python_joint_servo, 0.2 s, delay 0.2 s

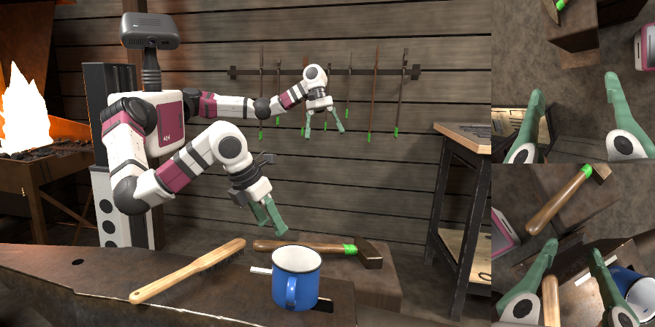R joints 33 50 102 66 -101 -22, 524 -354 869, 37 27 -89, 72 -68 9, 52. L joints 76 26 47 -137 107 -73, 615 134 984, 23 -34 -91, -97 -11 -20, 100. Torso joints 622. Camera 639 -986 1185, -25 93 -27, 97 26 0
right.servo_j([0.567, 0.868, 1.789, 1.152, -1.768, -0.383])
right.gripper.move(0.052)
left.servo_j([1.333, 0.457, 0.820, -2.391, 1.872, -1.268])
left.gripper.move(0.100)
torso.move(0.622)

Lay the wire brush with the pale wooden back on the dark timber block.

right.servo_j([0.413, 1.252, 1.747, 1.565, -1.673, -0.620])
left.servo_j([1.333, 0.457, 0.821, -2.392, 1.872, -1.267])
